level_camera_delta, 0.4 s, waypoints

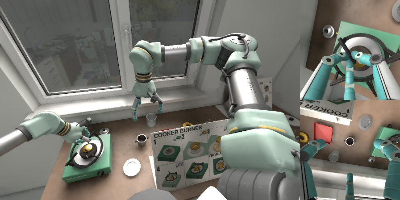R -23 355 418, 0 100 -1, -100 0 9, 115, tips 0 -66 147, 56 32 147, -56 32 147. L -328 539 401, 22 90 37, 86 0 -52, 0, tips 0 11 146, 4 -4 145, -6 -4 145. Base. Head -34 35. Camera 698, 0 58 81, 100 0 0

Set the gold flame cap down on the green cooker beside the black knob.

R403560487501448500472t500510500i485491500m515491500 L473453454545501472531t500473482i471518471m529518473 B500500500 E501500
